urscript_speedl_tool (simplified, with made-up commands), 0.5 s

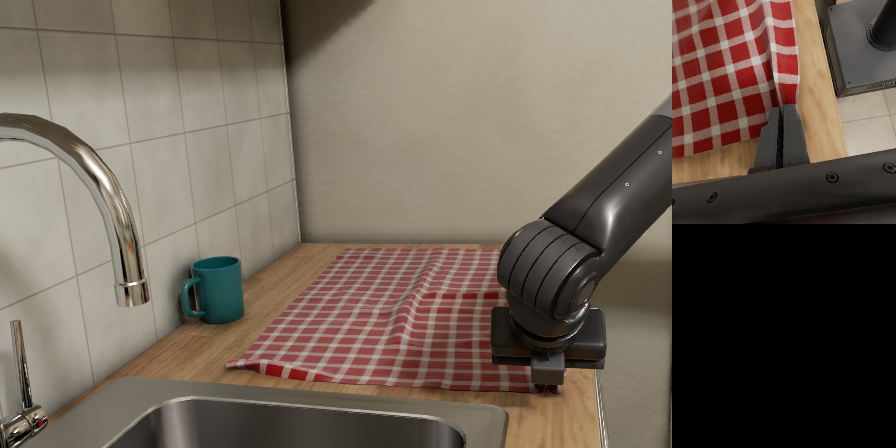R 214 352 726, 17 77 62, 96 0 -27, 3. Camera 369, -2 21 98, 100 7 0

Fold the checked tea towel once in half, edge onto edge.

speedl(in_tool([0.000, 0.000, 0.000, 0.00, 0.00, 0.00]), a=5)
rq_move(243)
